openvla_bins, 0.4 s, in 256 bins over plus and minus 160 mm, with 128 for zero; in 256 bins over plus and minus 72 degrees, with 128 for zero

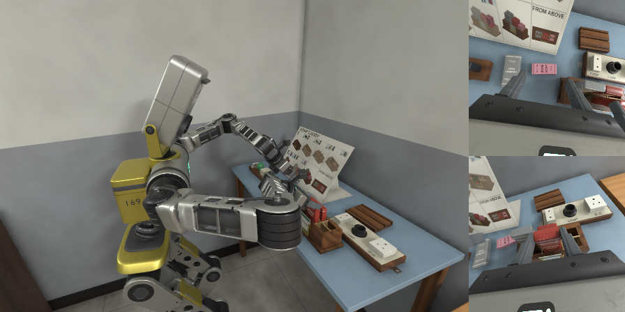R 287 168 800, 82 36 44, 31 36 -88, 49. L 252 88 963, 64 61 47, 31 36 -88, 76. Base. Camera 628, -5 -92 -38

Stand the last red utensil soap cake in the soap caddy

131 147 138 126 127 131 86 128 128 128 128 128 128 177 128 128 128
